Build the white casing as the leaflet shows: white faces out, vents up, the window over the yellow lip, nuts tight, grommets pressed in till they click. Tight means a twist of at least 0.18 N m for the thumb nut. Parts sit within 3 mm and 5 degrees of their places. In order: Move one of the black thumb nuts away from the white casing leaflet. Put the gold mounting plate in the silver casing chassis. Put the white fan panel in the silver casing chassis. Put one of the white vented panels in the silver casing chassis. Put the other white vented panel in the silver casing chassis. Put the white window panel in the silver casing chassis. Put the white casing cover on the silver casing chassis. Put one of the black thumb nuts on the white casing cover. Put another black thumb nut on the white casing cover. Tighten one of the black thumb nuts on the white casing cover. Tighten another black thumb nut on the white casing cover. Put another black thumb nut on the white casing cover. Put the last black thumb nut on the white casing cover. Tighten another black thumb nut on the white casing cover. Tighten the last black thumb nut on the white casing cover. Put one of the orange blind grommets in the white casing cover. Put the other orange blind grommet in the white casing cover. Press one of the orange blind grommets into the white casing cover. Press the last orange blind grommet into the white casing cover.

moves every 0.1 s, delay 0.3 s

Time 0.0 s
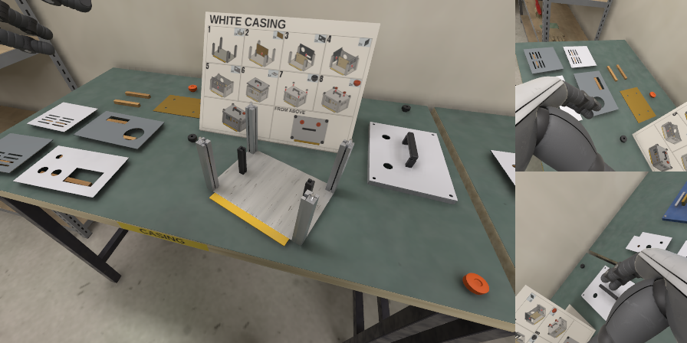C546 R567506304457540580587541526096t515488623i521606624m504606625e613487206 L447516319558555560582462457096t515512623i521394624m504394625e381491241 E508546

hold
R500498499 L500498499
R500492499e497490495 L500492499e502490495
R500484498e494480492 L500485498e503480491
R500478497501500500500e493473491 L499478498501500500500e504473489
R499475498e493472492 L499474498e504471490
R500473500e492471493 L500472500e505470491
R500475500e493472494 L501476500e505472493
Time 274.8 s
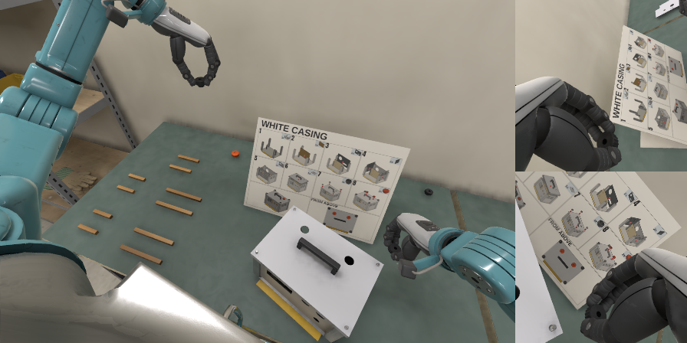C548 R574620303500600500514500599015t515532624i524560625m506564625e610586218 L467560375500600500404500471016t515468624i524438625m506436624e412554324 E528548

Rt501510498i499496499
Rt501509498m500496499
hold
Rt501508498i499496499m500498499
R500500500500499500500t500506498i499497499
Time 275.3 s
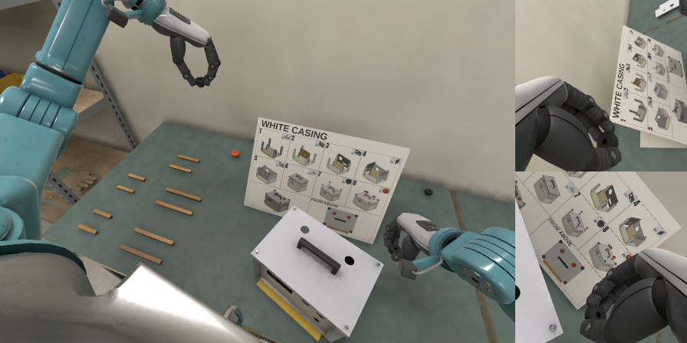C548 R574620302500600500514500599016t515531624i524560625m507564625e610586218 L467560375500600500404500471016t515468624i524438625m506436624e412554324 E528548

R499500500500495500500t500505498m500499499 L503504498500498500500
R499500499500491500500t500504499i500498499m500498499 L507508495500497500500
R499500499500486500500t501507498i499497499m499496499 L511511492500496500500
R499500499500483500500t502511497i499494498m499494498 L513512491500494500500
R499500499500482500500t502516495i499492497m499492497 L514514491500494500500
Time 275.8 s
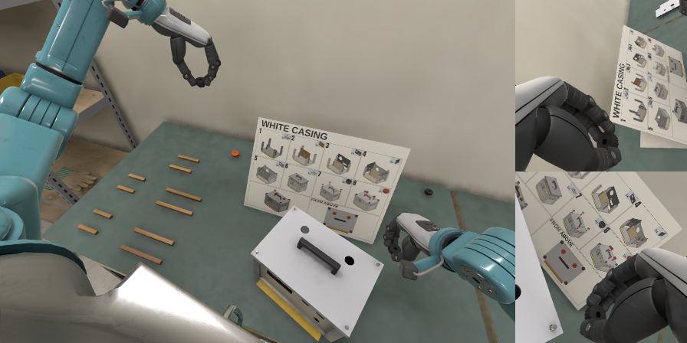C548 R574620302500600500511500599017t515530624i524560625m507565625e611586218 L468560375500600500404500470016t515468624i524438625m506436624e412555324 E528548

R498500499500482501500 L514515491500494500500
R499500499500481501500 L514515490500494499500
R499500498500481500500i498493498 L513514490500494499500
R499500498500482500500t501516495 L513514490500494500500
R498500499500482500500 L514514490500494500500
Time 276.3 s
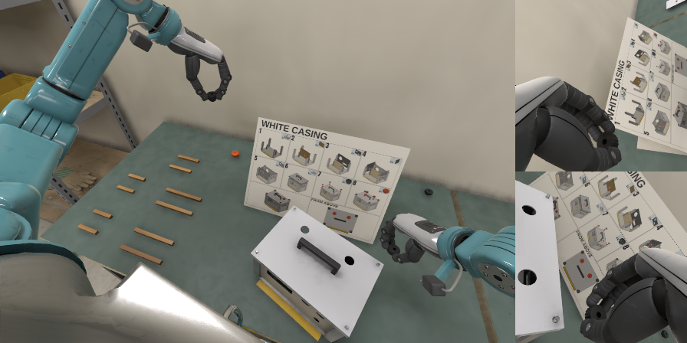C548 R574620302500600500482500598015t516531624i524559625m506564625e614582216 L474567370500600500408500461016t515468624i524438625m506436624e410559322 E528548

R498501499500481500500 L514515491500494500500
R498500499500481500500 L514515491499494500500
R498500499500481501500 L514514490500494500500
R499500499500481501500t501514496 L514514490500494499500
R499501499500481500500 L513515490500494500500
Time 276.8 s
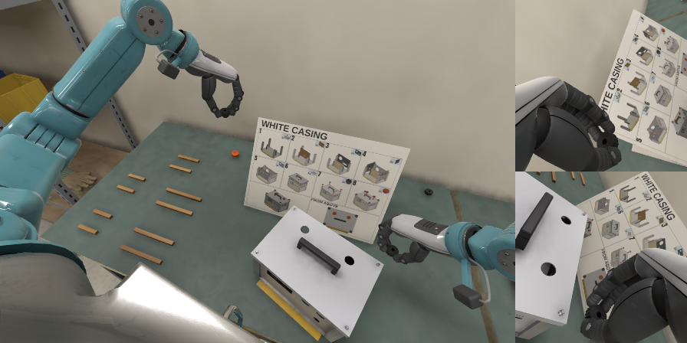C548 R573620301501600500450500586015t515531624i523560625m506564625e617578217 L481575365500600500413500451016t515468624i524438625m506436624e409563320 E528548

R499500499500482500500 L514515490500494500500
R498500499500482500500 L514514491500494500500
R498500499500481500500 L514514491500494500500
R498500499500481500500 L514514490500494500500
R499501498499482500500t501513496i499494498m500494498 L514515490500494500500
